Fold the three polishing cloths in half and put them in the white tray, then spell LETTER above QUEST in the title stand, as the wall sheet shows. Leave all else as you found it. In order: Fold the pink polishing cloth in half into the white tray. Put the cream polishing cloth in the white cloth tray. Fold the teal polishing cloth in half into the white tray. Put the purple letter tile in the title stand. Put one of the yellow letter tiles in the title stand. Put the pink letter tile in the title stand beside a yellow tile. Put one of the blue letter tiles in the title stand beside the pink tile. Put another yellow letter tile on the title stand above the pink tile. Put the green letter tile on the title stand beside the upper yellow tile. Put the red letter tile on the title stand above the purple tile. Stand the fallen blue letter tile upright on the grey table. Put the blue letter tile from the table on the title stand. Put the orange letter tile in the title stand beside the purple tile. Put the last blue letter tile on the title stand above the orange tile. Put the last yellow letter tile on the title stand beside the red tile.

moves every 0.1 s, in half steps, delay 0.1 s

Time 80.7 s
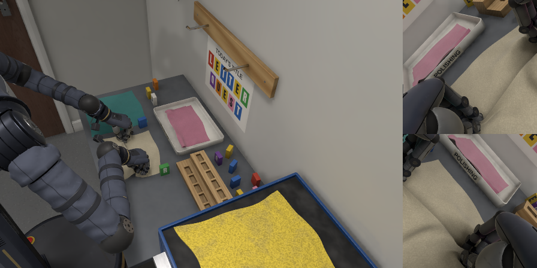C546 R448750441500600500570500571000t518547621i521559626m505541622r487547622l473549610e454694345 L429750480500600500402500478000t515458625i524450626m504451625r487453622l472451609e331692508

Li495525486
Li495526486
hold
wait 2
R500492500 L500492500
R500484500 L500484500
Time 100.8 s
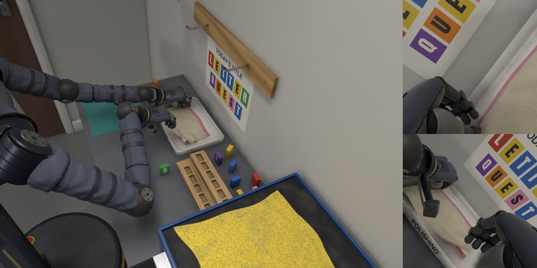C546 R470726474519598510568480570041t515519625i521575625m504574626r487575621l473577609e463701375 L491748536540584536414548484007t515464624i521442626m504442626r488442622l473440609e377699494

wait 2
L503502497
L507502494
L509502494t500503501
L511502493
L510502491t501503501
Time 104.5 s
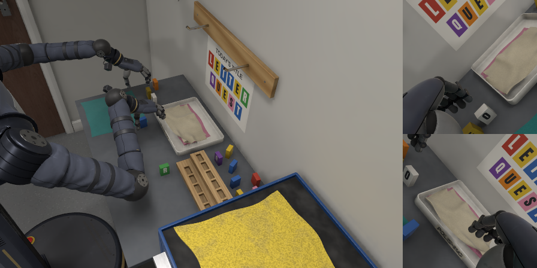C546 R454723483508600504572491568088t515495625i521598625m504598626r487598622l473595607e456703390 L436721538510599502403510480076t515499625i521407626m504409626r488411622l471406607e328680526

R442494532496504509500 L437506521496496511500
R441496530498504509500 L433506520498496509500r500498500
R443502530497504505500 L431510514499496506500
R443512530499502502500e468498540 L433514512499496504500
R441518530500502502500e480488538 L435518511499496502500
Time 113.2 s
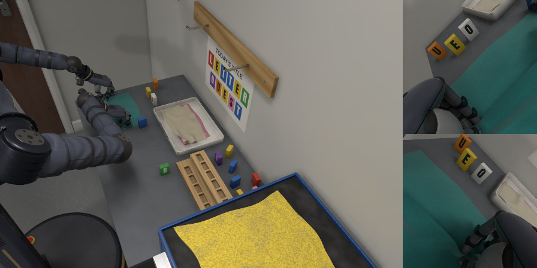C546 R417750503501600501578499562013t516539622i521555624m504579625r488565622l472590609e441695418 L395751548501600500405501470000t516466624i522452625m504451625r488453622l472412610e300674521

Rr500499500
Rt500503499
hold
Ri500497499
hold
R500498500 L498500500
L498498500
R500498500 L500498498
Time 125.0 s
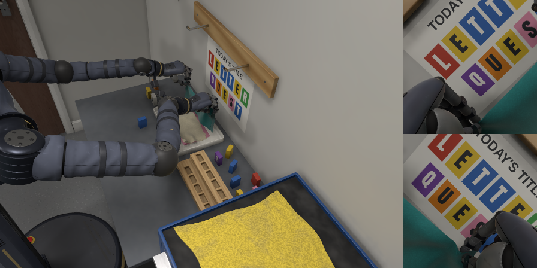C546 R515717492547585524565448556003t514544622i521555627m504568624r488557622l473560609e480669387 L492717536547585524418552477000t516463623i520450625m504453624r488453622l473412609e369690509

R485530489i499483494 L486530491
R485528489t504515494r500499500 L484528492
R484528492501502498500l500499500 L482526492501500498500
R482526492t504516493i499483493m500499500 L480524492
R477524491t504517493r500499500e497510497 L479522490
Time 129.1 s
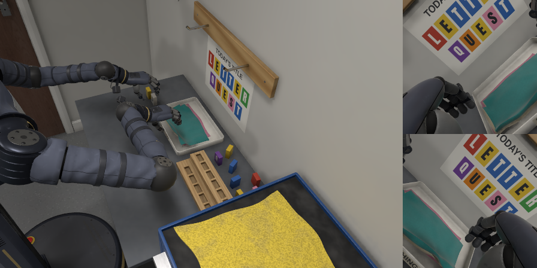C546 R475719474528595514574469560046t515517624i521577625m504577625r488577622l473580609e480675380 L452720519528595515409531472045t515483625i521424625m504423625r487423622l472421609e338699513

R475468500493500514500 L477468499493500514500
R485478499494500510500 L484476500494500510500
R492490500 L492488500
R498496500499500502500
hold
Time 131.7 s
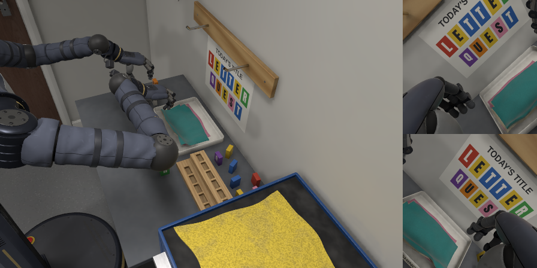C546 R470698474518598509576480561084t515498625i523597627m505595627r489545597l477552599e481656382 L447699519519598509407521471045t515483625i521424625m504423625r487423622l472421609e338678518

Rm500504499r501500491l500500481
Rr501500498
Rr501500498l501501497
Rr500500498l501500498 Lt500503500i500495501m500498500r500501499
Rr500500497 Lt500512501i501487502m501491501r500514494l501506499
Rr500500498 Lt500522500i502477500m501481501r502533475l504524491
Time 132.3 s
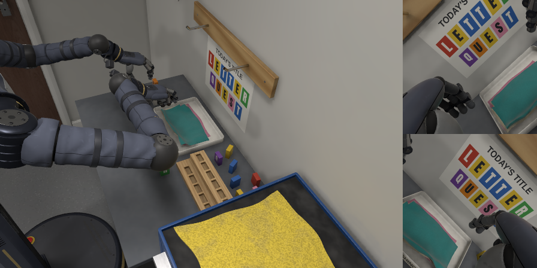C546 R470698474518598509576480561096t515488623i524605624m506606625r490540568l479539560e481656382 L447699519519598509407521471046t515484625i521423626m504423625r487423622l472421609e338678518

Lt500525498i502478498m502475500r502535456l507539472
Lm502479499r503520454l505531458
Lt500509498i501492498r502505470l503514463
Lr500500491l501502478
Lr500500498
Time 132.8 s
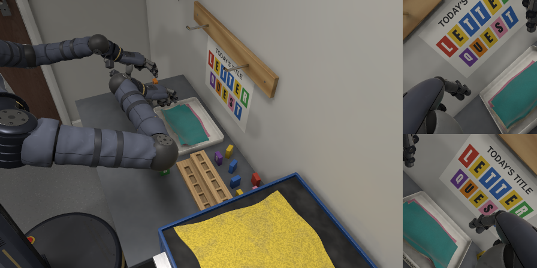C546 R470698474518598509576480561096t515488623i524605624m506606625r490540566l479539560e481656382 L447699519519598509407521471096t515511623i523396625m506394626r490460570l478461569e338678518

Lr500500498l501500496
Lr500500498
Lr500500498
hold
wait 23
B505500493
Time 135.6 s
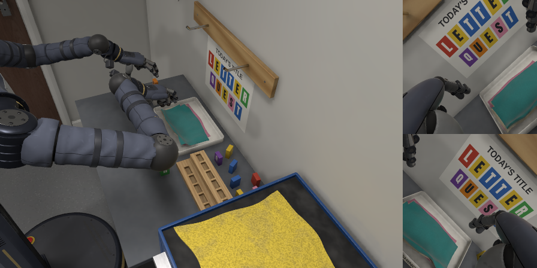C546 R470698474518598509576480561096t515488623i524605624m506606625r490540566l479539560e481656382 L447699519519598509407521471096t515512623i524394624m507393626r490460566l479461559e338678518

B516500479
R504502501 L504502501500502502500 B529499461
L511504502 B539498447
B545498441
R505502497 L506502499 B545498442
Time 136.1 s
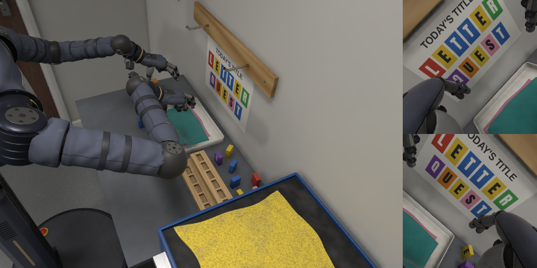C546 R491698467520598506584480551096t515488623i524605624m506606625r490540566l479539560e488656376 L474699514520598507403521484096t515512623i524394624m507393626r490460566l479461559e361678526

B539498448
B529499460
R494496499 B516499479
L492496500
R490496502 L490496502
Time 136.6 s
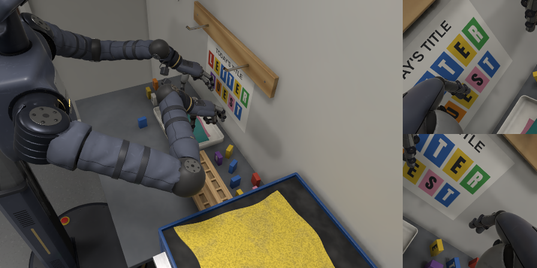C546 R513699455520598504590480538096t515488623i524606624m506606625r490540566l479539560e497656364 L504700505520598504402520498096t515512623i524394624m507393626r490460566l479461559e398678534

R492496502
hold
hold
hold
hold
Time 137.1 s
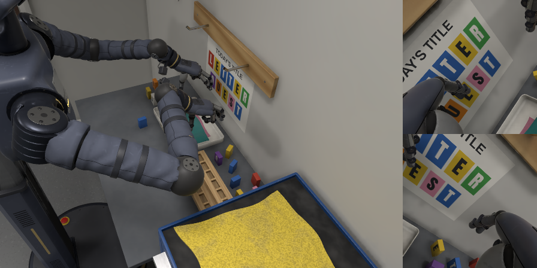C546 R512698456520598504590480538096t515488623i524606624m506606625r490540566l479539560e497656365 L502699505520598504402520498096t515512623i524394624m507393626r490460566l479461559e397678534

hold
hold
hold
hold
hold
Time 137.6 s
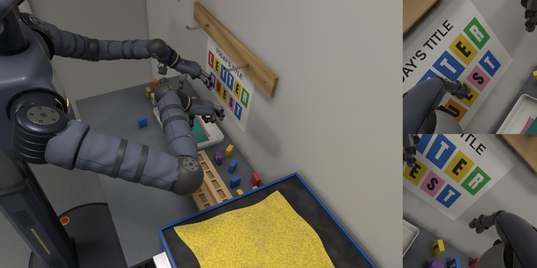C546 R512698456520598504590480538096t515488623i524606624m506606625r490540566l479539560e497656365 L502699505520598504402520498096t515512623i524394624m507393626r490460566l479461559e397678534

hold
hold
hold
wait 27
R504506499500500502500t500501500i500497501m500498500 L486504520500496502500t500496501i500503501m500502500
R510512500499498504500t500510501i500486501m500490500 L471510542499492502500t500485502i500514502m500510500
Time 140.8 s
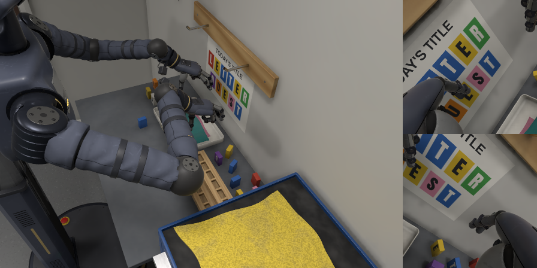C546 R512698456520598504590480538096t515488623i524606624m506606625r490540566l479539560e497656365 L502699505520598504402520498096t515512623i524394624m507393626r490460566l479461559e397678534

R515518501499498504500t500511501i500485501m500488500 L457514561497490505500t500483501i500516501m500512500
R517524502499498504500t500515501i500488500m500488500 L448514576497486505500t500486500i500512500m500511500
R518528500497498507500t500513500i500489500m500488500 L443518579497486505500t500490500i500509500m500511500
R518528500497498507500t500513500i500488500m500488500 L440520576497486507500t500486500i500511500m500512500
R518526500499496506500t500513500i500489500m500488500 L438520576497484507500t500484500i500512500m500512500
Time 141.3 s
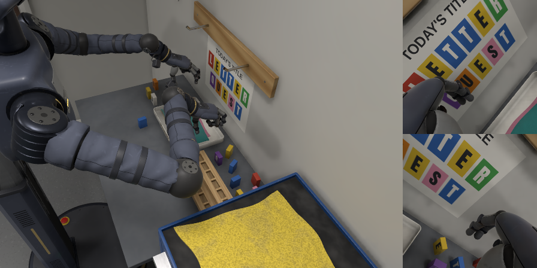C546 R516704456515599503590485540070t515504625i524588626m506591625r490540566l479539560e497657364 L490703523516599504402517487069t515493624i524411625m506408626r490460566l479461559e382674540

R518524500499496506500t500512500i500488500m500488500 L441520580497484507500i500510500m500512500
R518524500499498506500t500510500i500493500m500488500 L445520581497486507500t500498500i500510500m500512500
R516526500499498506500t500509500i500494500m500490500 L447520582497486507500t500499500i500506500m500507500
R518526500499498506500t500502500i500496500m500495500 L448518584497486507500t500498500i500505500m500506500
R518526500499498506500t500503500m500497500e500498502 L445518583497486507500
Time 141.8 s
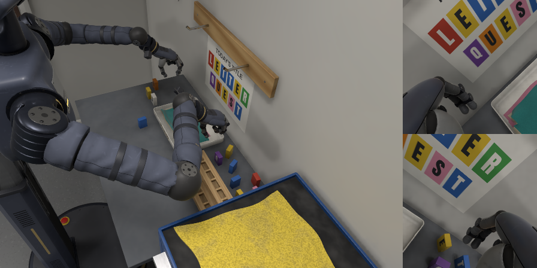C546 R521711456509600502590491543036t515521624i524572626m506572625r490540566l479539560e496659363 L473709545509600503404510473038t515480624i524428626m506426626r490460566l479461559e365665545

R518526500499496506500t500502499i500497499 L444516579497484507500t500495499i500504499m500504499r500500499
R519524502499496506500t501509498i499495499m500495499r500500498l500501498 L444516577497484507500t500499500i500500499m500501500
R518528500499498506500t500501500i500501500m501500500r500500499l500501500 L444518577497486505500i500499500
R516532500499498504500i500502500m500501500 L445522572497486505500
R512548499499498504500r500500501l500500501 L459532555499490504500
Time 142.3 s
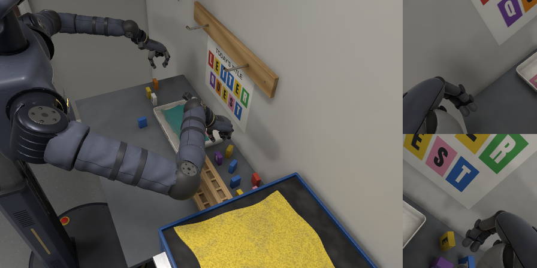C546 R526719456502600501589498545024t516528623i523567625m506567625r490540565l479540559e496660364 L458714567503600501409503459031t515476624i524430625m506430625r490460566l479461559e355655548

R508560500i500501500 L475540533499494504500
R506560499 L489542513
R503548497500500500500 L499534502e506510499
R501526498 L500520498
R500506500 L500504500
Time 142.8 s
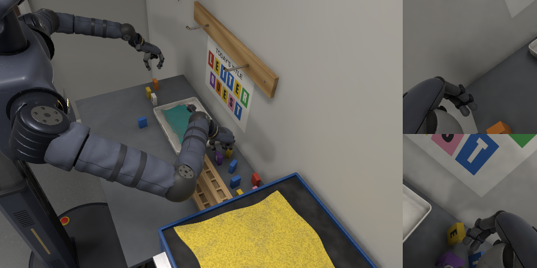C546 R528733456500600500589500546030t515524624i524570625m506570625r490540566l479540560e493666366 L451724575500600499411500454032t515477624i524429625m506429626r490460566l479461559e353655547

hold
hold
R498510500
R496520501500498500500e499502504
R496530501
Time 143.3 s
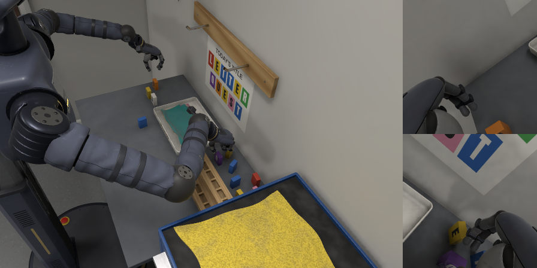C546 R528736456500600500589500546030t515524624i524570625m506570625r490540566l479540560e493667367 L451724575501600500411500454032t515477624i524429625m506429626r490460566l479461559e354655547

R498536500500498500500
R498534500
R500522500
R500510500
R500502500
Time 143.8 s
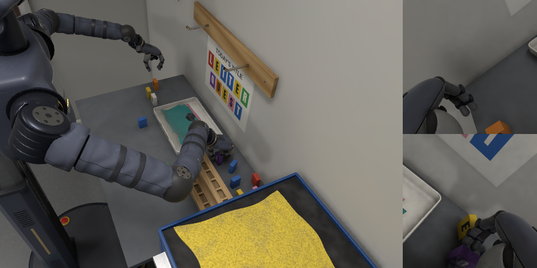C546 R527743456500600500588500548030t515524624i524570625m506570625r490540566l479540560e491670368 L451724575501600500411500454032t515477624i524429625m506429626r490460566l479461559e354655547

hold
hold
Rt500505500i500496500m500495500
hold
Rt500505500i500496500m500495500
Rt500504500i500496500m500495500
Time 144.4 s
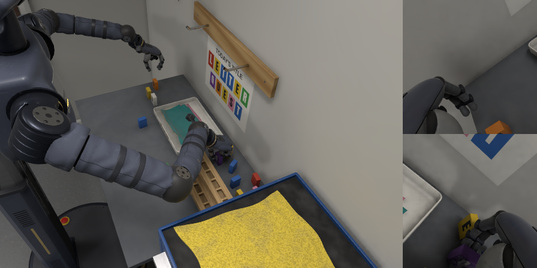C546 R527743456500600500588500548023t515528624i524566625m506565625r490540566l479540560e491670368 L451724575501600500411500454032t515477624i524429625m506429626r490460566l479461559e354655547

Rt500504500i500496500m500495500
Rt500504500i500496500m500495500
Rt500499500i500496500m500499500
Rt500501500i500499500m500499500
Rt500507498i500498499m500497498r500500499l500500499
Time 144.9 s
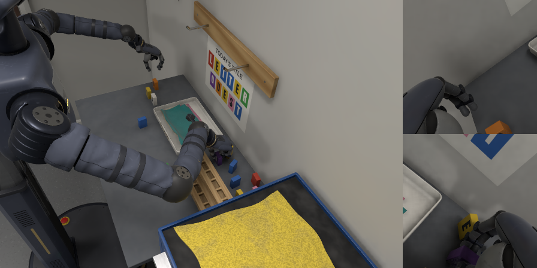C546 R527743456500600500588500548016t515530625i524562625m506561626r490540566l479540560e491670368 L451724575501600500411500454032t515477624i524429625m506429626r490460566l479461559e354655547

Rt501513497i499497499m500495498r500500497l500500497
Rt501516495i499494498m500493497
Rr500500497l501500497
Ri499493498m500492497r500500497l501501498
Rr500500497l501501498
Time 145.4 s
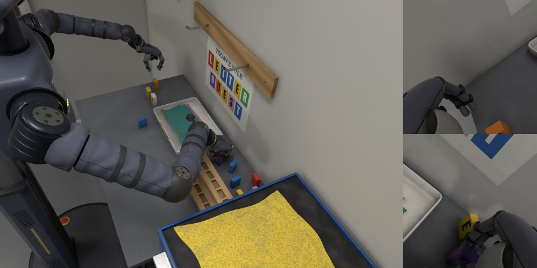C546 R527743456500600500588500548013t516533624i524562625m506561625r490540563l479540556e491670368 L451724575501600500411500454032t515477624i524429625m506429626r490460566l479461559e354655547

Rr500500497l500500498
Rr500500497l500500498
hold
R500488500r500501498l500501498
R500470498
R500450498
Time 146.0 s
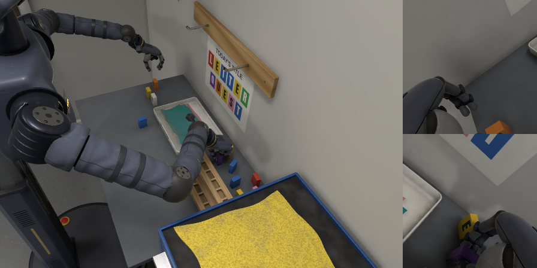C546 R527742456500600500588500548013t516533624i524562625m507561625r491540558l479541553e491670368 L451724575501600500411500454032t515477624i524429625m506429626r490460566l479461559e354655547

R498434499r499501499l500501499e517468486
R490434494e516466482
R474450486
R454470478500500500500r500501499l500500499
R436488472
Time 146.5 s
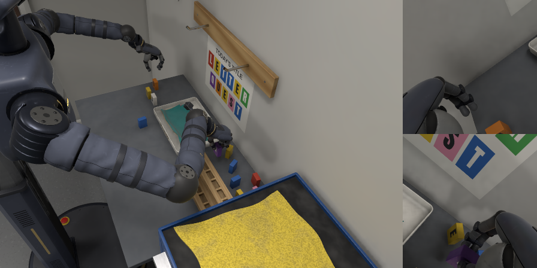C546 R524727455500600500588500547013t516533624i524562625m507561625r490541557l478542552e494663363 L451724575501600500411500454032t515477624i524429625m506429626r490460566l479461559e354655547

R429496467500500498500
R430498465e490508467
R433500466500500500500e490506467
R435504466502500500500e489508470
R446520472
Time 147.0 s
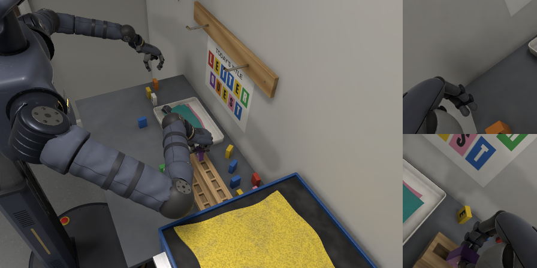C546 R506725446502600501588498547013t516533624i524562625m507561625r490542556l478542551e492665353 L451724575501600500411500454032t515477624i524429625m506429626r490460566l479461559e354655547

R463544482
R482552492
R493546497
R500530498
hold
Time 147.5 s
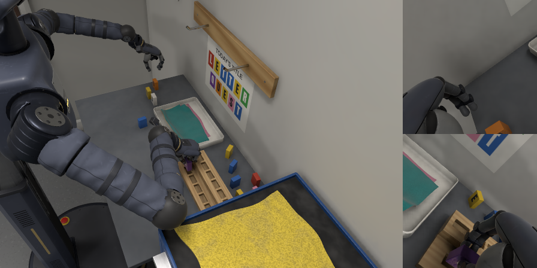C546 R497735441502600501588498547013t516533624i524562625m507561625r490542556l478542551e488671350 L451724575501600500411500454032t515477624i524429625m506429626r490460566l479461559e354655547

hold
hold
hold
R504502499498506499500
R504502499498510499500
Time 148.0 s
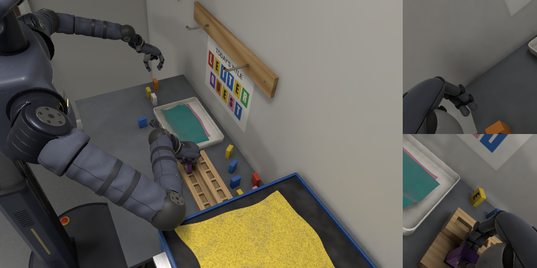C546 R497737441502600501588498547013t516533624i524562625m507561625r490542556l478542551e487671350 L451724575501600500411500454032t515477624i524429625m506429626r490460566l479461559e354655547

R502502500500508498500
R500502500
R498506500
R498508500
R500508498
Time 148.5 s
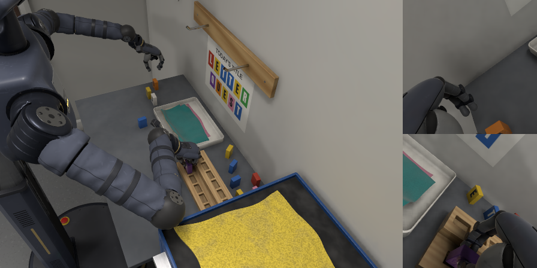C546 R498738441503600500590497543013t516533624i524562625m507561625r490542556l478542551e487673352 L451724575501600500411500454032t515477624i524429625m506429626r490460566l479461559e354655547

R500508498
R501510498
R502508500e502496501
hold
Rt502513496m499491496r500501500
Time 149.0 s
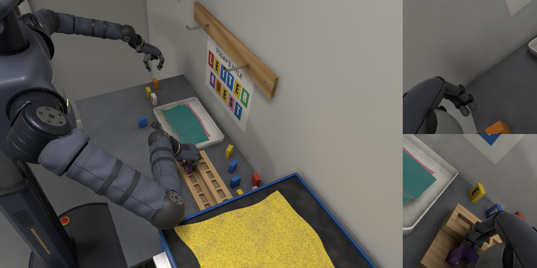C546 R498740441503600500590497543013t515533624i524562625m507561626r490542556l478542551e486673352 L451724575501600500411500454032t515477624i524429625m506429626r490460566l479461559e354655547

hold
R500500498
hold
hold
Rt501507498i500497499m499496498
Rt499500500i500499500m500499500
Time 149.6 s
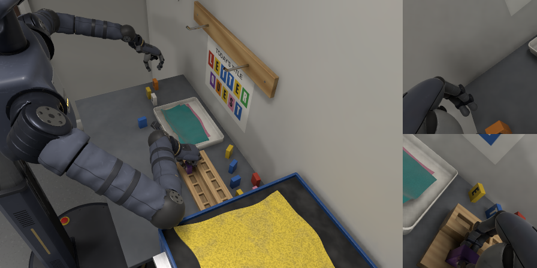C546 R498740441503600500590497543013t516533624i524562625m507561626r490543556l478542551e487673352 L451724575501600500411500454032t515477624i524429625m506429626r490460566l479461559e354655547

Rt500499500i500502500m500502500
Rt500498500i500503500m500503500
Rt500497500i500504500m500504500
Rt500494500i500505500m500506500r500499502l500499501
Rt500495500r500499504l501497503
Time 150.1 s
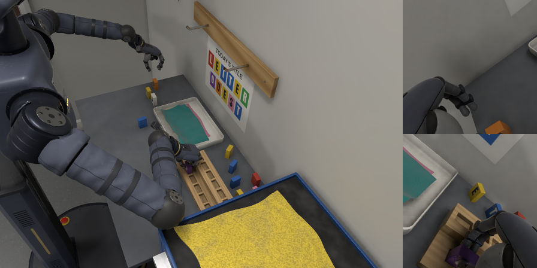C546 R498740441503600500590497543019t516530624i524565625m506564626r490543556l478542551e487673352 L451724575501600500411500454032t515477624i524429625m506429626r490460566l479461559e354655547

Rl500499504
Rr500499506l500499503
Rr500499505l501500506
Rr500499505
Rr500500502
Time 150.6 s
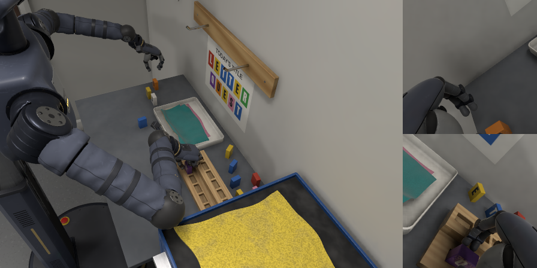C546 R498740441503600500590497543028t515525624i524568625m506569626r490541563l478540556e487673352 L451724575501600500411500454032t515477624i524429625m506429626r490460566l479461559e354655547

Rr500500502l500500501
hold
hold
R498478500
R500452498
R513440493
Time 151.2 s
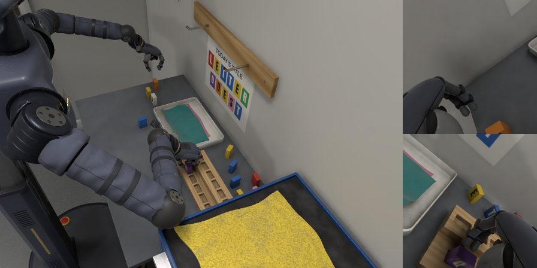C546 R497737441503600500590497543028t515525624i524568625m506569626r490540566l479539559e487673352 L451724575501600500411500454032t515477624i524429625m506429626r490460566l479461559e354655547

R529442485498498500500
R554462469496498499500e515458470
R576482456494498499500e512456462
R585496451494498499500
R588500455493498497500
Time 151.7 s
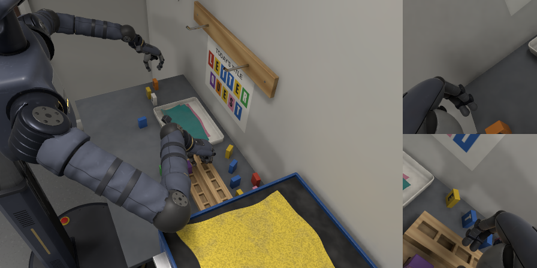C546 R514726431504600496590498544028t515525624i524568625m506569626r490540566l479539559e490661342 L451724575501600500411500454032t515477624i524429625m506429626r490460566l479461559e354655547

R583502452493498497500
R580502448493498497500
R577504451494496499500e501476479
R576506457496496499500e504478489
R574510458495498497500e503486493
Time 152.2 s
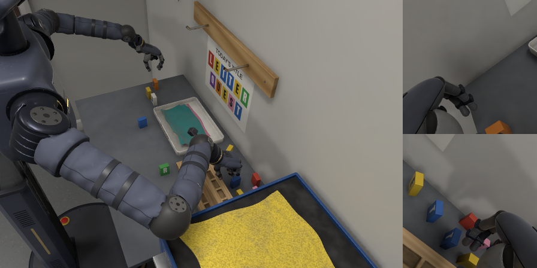C546 R534727419505599491588500547028t515525624i524568625m506569626r490540566l479539559e490656337 L451724575501600500411500454032t515477624i524429625m506429626r490460566l479461559e354656547

R565516462495500497500
R539526474498500499500
R514532489
R501522498
hold
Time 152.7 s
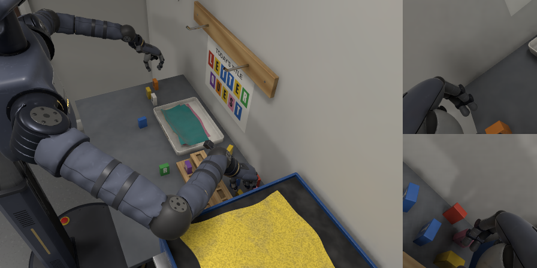C546 R546734412506599488588500547028t515525624i524568625m506569626r490540566l479539559e491656337 L451724575501600500411500454032t515477624i524429625m506429626r490460566l479461559e354656547

R500500500
hold
R500502498
R499510496500498500500
R501518494500494500500
R501530494
